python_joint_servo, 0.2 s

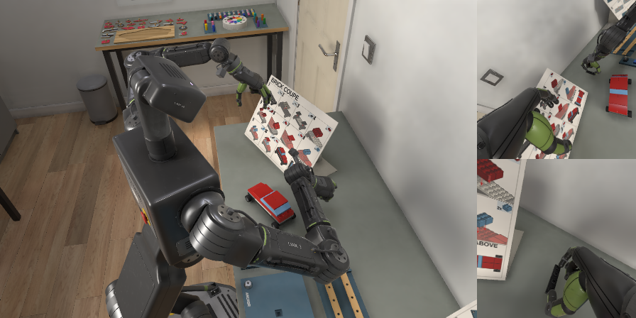R joints 52 23 -72 101 18 -85 96, 516 -38 80, 10 22 -97, 93 -36 1, 32, tips 16 15 109, 15 79 110, 6 45 64, -10 42 57, -22 42 52. L joints 114 74 -98 113 102 -64 1, 444 269 327, 0 0 -100, -77 64 0, 75, tips 15 -2 124, 24 -92 125, 6 -92 125, -10 -40 66, -21 -40 59. Torso joints 466. Base. Camera -133 -657 1061, 35 65 -68, 85 -52 -5
right.servo_j([0.901, 0.410, -1.263, 1.766, 0.310, -1.477, 1.671])
right.gripper.move(0.032)
right.move_thumb(0.016, 0.015, 0.109)
right.move_index(0.015, 0.079, 0.110)
right.move_middle(0.006, 0.045, 0.064)
right.move_ring(-0.010, 0.042, 0.057)
right.move_little(-0.022, 0.042, 0.052)
left.servo_j([1.981, 1.284, -1.708, 1.980, 1.774, -1.115, 0.012])
left.gripper.move(0.075)
left.move_thumb(0.015, -0.002, 0.124)
left.move_index(0.024, -0.092, 0.125)
left.move_middle(0.006, -0.092, 0.125)
left.move_ring(-0.010, -0.040, 0.066)
left.move_little(-0.021, -0.040, 0.059)
torso.move(0.466)
base.move(0.000, 0.000, 0.000)

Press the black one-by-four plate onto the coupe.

right.servo_j([0.892, 0.496, -1.282, 1.966, 0.345, -1.488, 1.616])
right.gripper.move(0.016)
right.move_thumb(0.016, 0.022, 0.108)
right.move_index(0.016, 0.073, 0.108)
right.move_ring(-0.010, 0.043, 0.056)
right.move_little(-0.021, 0.042, 0.051)
left.servo_j([1.981, 1.284, -1.708, 1.979, 1.774, -1.115, 0.011])
